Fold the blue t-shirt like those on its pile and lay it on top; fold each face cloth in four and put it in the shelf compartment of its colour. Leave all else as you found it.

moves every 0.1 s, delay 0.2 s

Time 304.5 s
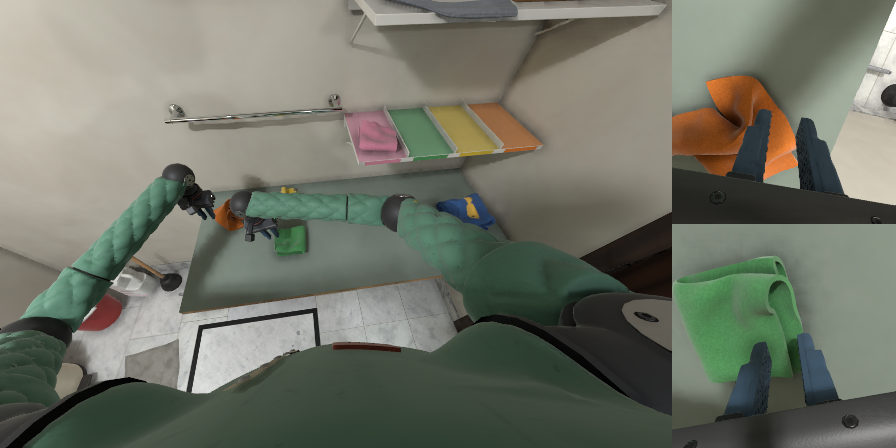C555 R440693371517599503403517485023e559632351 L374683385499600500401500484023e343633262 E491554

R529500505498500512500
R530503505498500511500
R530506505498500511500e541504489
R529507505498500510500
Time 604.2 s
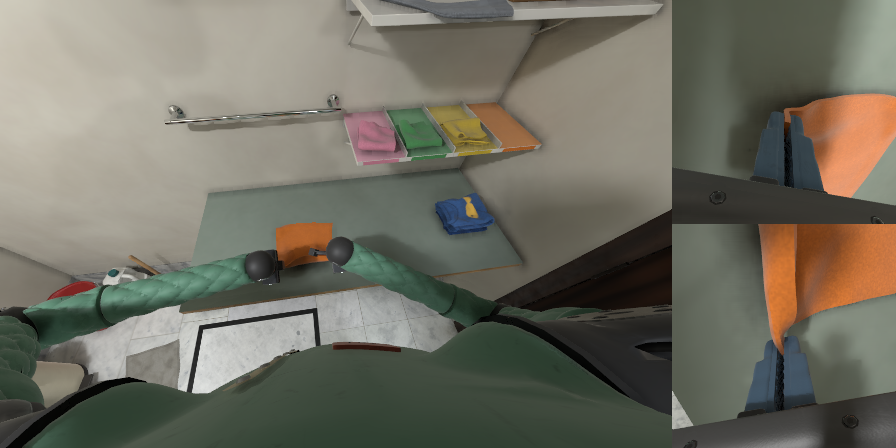C555 R501701347494594534486465593003e619667281 L445701338499592539485461591003e335624265 E491554

R503505487e503501493 L502504487
R502503493 L502502492
L501500497
R501499499
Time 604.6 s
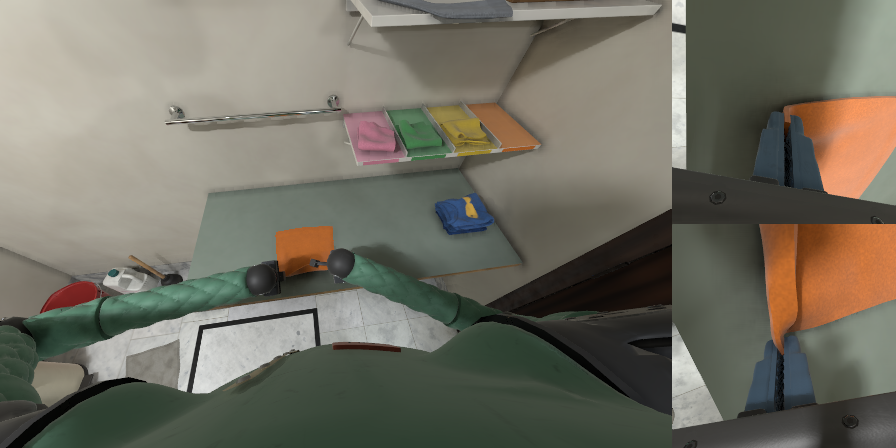C555 R502704341494594534486465593003e621667276 L447704331499591541485459590003e335626261 E491554

hold
hold
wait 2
R500491502497500500500 L500491502497499502500
R499484506494500500500 L500483506493499502500
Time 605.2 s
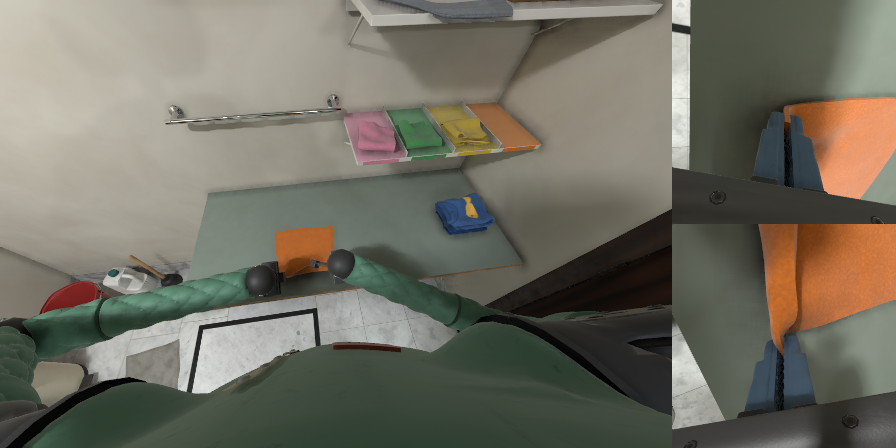C555 R502704340494594534486465593003e621667276 L447704331499591541485459590003e335626260 E491554

R499478512492500499500 L500477511489500502500
R498476515491500498500e484499526 L499475515486500502500
R497476519490500498500e481499530 L499476520486500501500
R496476523490500499500e479499531 L498478524486500499500
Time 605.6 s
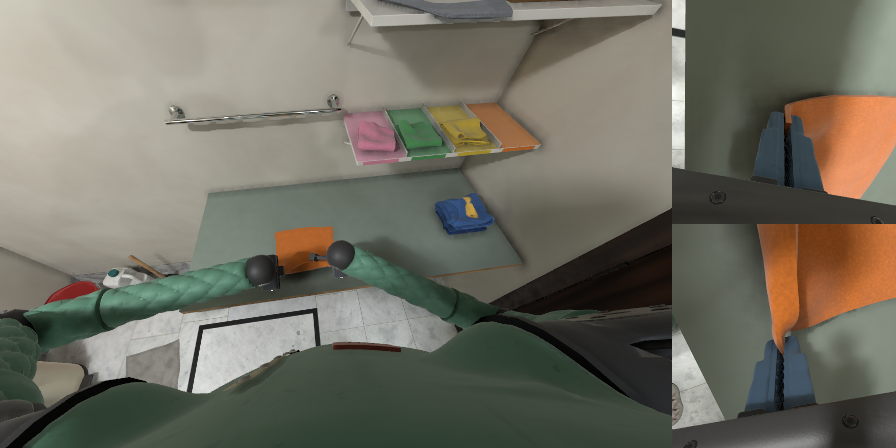C555 R502698344495596526485473595003e617668282 L446698334497595530485469594003e336623268 E491554

R496481525490500499500e478499529 L496482526487500498500
R496484527491500499500e478498529 L495484528487500498500
R496490528491500498500e478497528 L496489529487500498500
R496495528491500498500e478497526 L496495529487500498500
